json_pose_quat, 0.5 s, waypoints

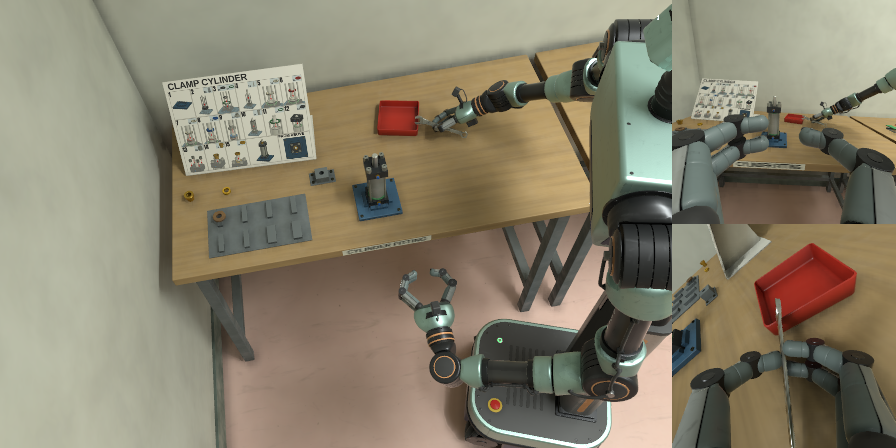R 465 -532 882, 82 11 -57, -15 -91 -39, 0, tips 0 -10 129, 12 7 131, -12 6 131. L 422 94 1081, 37 -92 11, -93 -37 0, 29, tips 0 24 129, 12 -23 131, -12 -23 131. Base. Camera 371 761 2317, 19 -52 -84, -97 -21 -9
{"right": {"position": [0.465, -0.532, 0.882], "rotation": [0.142, -0.870, 0.160, -0.443], "gripper": 0.000, "thumb": [0.000, -0.010, 0.129], "index": [0.012, 0.007, 0.131], "middle": [-0.012, 0.006, 0.131]}, "left": {"position": [0.422, 0.094, 1.081], "rotation": [0.418, 0.554, -0.375, 0.615], "gripper": 0.029, "thumb": [0.000, 0.024, 0.129], "index": [0.012, -0.023, 0.131], "middle": [-0.012, -0.023, 0.131]}, "base": [0.000, 0.000, 0.000]}

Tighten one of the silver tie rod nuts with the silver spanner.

{"right": {"position": [0.465, -0.531, 0.879], "rotation": [0.139, -0.872, 0.158, -0.443], "thumb": [0.000, -0.003, 0.124], "index": [0.012, 0.003, 0.130], "middle": [-0.012, 0.002, 0.128]}, "left": {"position": [0.422, 0.095, 1.080], "index": [0.012, -0.022, 0.131], "middle": [-0.012, -0.023, 0.130]}}
